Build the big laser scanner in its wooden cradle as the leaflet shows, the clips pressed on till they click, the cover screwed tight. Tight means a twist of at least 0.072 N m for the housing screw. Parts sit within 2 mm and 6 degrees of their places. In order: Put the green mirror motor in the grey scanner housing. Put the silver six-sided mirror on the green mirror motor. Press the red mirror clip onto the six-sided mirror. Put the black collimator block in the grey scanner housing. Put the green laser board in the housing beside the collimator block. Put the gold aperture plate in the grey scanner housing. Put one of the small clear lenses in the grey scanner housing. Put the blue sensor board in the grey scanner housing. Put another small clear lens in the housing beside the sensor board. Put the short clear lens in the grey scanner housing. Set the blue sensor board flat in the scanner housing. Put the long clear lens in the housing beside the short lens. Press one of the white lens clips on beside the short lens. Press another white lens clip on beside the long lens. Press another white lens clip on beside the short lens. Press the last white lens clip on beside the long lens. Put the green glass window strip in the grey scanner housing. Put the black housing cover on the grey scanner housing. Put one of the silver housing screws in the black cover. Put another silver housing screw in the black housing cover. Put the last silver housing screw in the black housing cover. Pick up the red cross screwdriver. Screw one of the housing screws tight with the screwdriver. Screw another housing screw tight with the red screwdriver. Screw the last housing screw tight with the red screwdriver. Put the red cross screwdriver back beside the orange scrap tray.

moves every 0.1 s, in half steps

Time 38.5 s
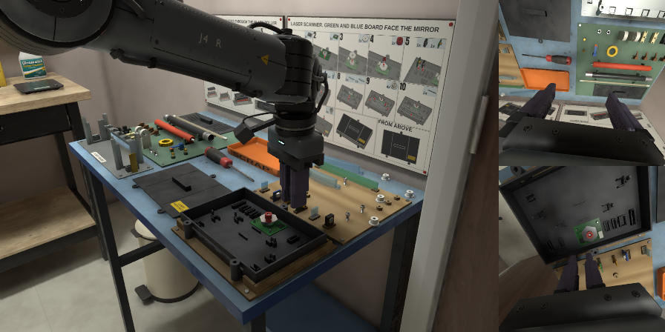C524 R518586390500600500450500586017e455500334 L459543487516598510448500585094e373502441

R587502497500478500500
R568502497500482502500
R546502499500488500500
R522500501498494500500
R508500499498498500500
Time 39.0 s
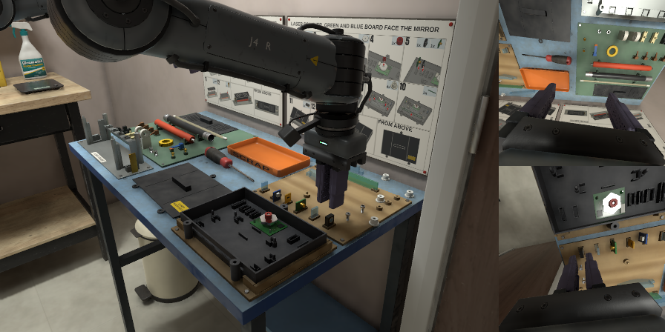C524 R532586390500600500439500580017e466503341 L459543487516598510448500585094e373502441

hold
hold
R500502498500500500503
R500510500500498500500
R500522500
R502530498500498500500
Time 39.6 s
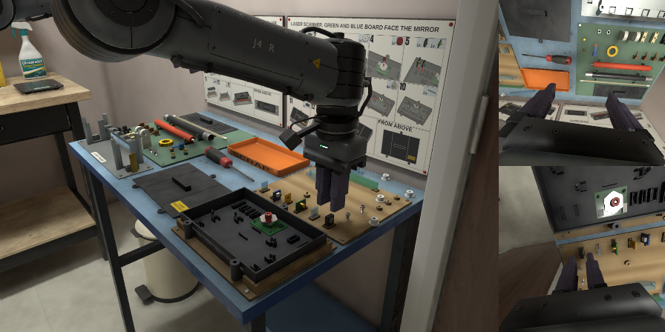C524 R532589390500600500439500579020e468503340 L459543487516598510448500585094e373502441

R502534498502496500496
R500530500
R500522500
R500512502
hold
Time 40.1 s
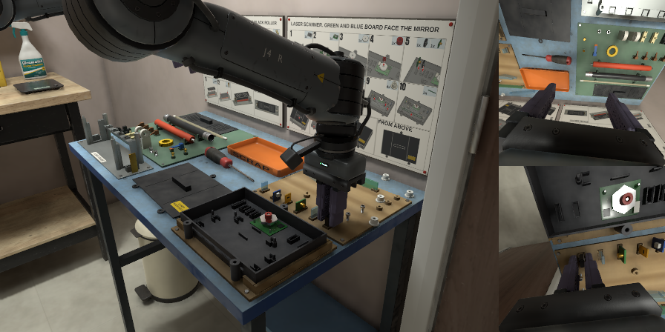C524 R532596390500600500437499578016e472502339 L459543487516598510448500585094e373502441

hold
hold
hold
hold
R500500500500500500491
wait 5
R500498500
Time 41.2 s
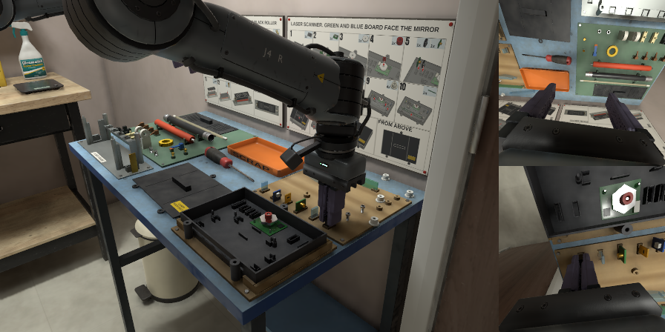C524 R532596390500600500437499578008e471502339 L459543487516598510448500585094e373502441

R500496500
R500492500
R500486500
R500480500
R500476500
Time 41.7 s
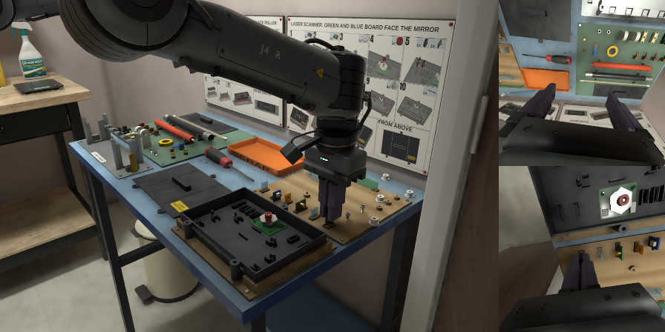C524 R532593390500600501437500578007e470502339 L459543487516598510448500585094e373502441

R496466503
R490456504
R471460511
R443476521
R424492530
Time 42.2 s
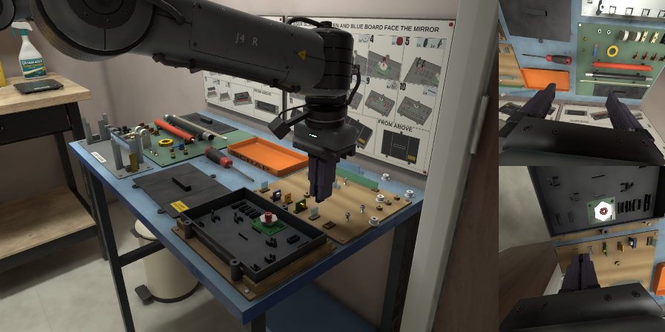C524 R525583392500600501437499578007e461502340 L459543487516598510448500585094e373502441

R418500531
R420502531500498500500
R418504531
R422508531
R428514530
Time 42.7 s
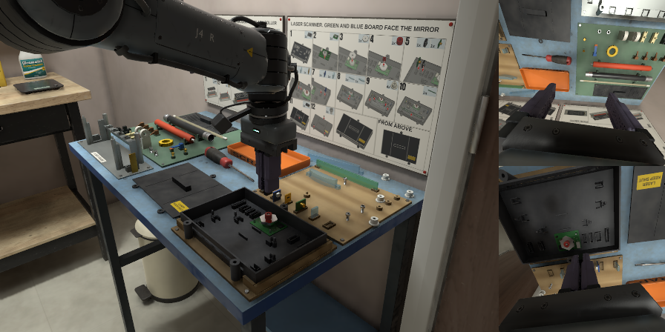C524 R503584401500600500437500577007e458499330 L459543487516598510448500585094e373502441

R443516523
R464514514
R481510507
hold
hold
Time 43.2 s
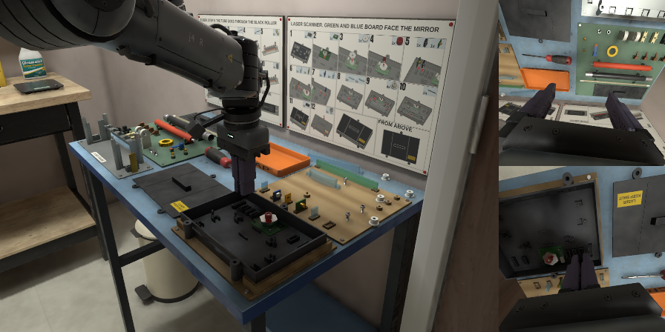C524 R494587405500600500437500577007e461498328 L459543487516598510448500585094e373502441

hold
R500502500
R500506500
R500510500
R500510500
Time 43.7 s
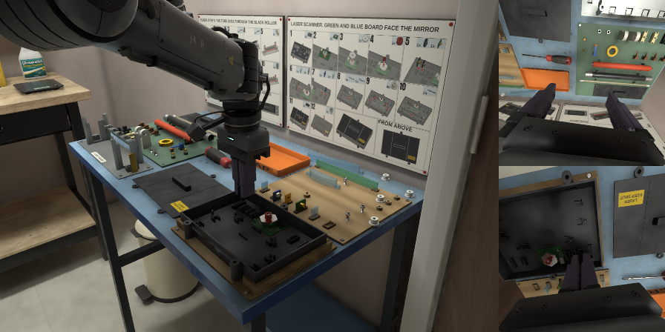C524 R494589404500600500437500577007e461498328 L459543487516598510448500585094e373502441

R500510500500498500500
R500510500
R500510500
R500510500
R500510500
